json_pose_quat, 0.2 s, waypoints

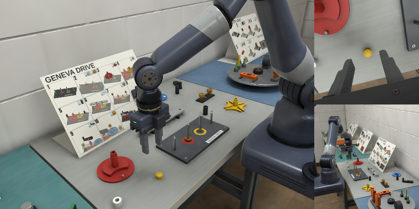R 331 389 959, 0 -1 -100, 0 -100 1, 44. Base. Camera -114 807 1406, 63 -63 -46, -72 -69 -4
{"arm": {"position": [0.331, 0.389, 0.959], "rotation": [0.006, 1.000, 0.000, 0.001], "gripper": 0.044}, "base": [0.000, 0.000, 0.000]}

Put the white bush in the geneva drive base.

{"arm": {"position": [0.325, 0.453, 0.949], "rotation": [0.000, 1.000, 0.000, 0.000]}}
